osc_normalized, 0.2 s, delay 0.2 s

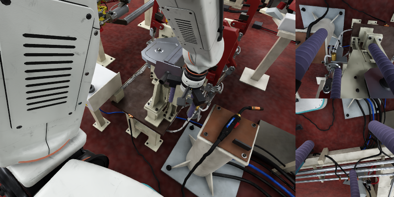R 444 -344 1102, 0 1 -100, 80 60 1, 116. L 477 121 949, 0 1 -100, -31 95 1, 90. Camera 115 40 1437, 49 34 -80, 57 -82 0

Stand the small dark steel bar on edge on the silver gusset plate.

[0.000, -0.002, 0.000, 0.000, 0.000, 0.000, -1.00, 0.068, -0.261, -0.129, 0.000, 0.000, 0.055, -0.55]
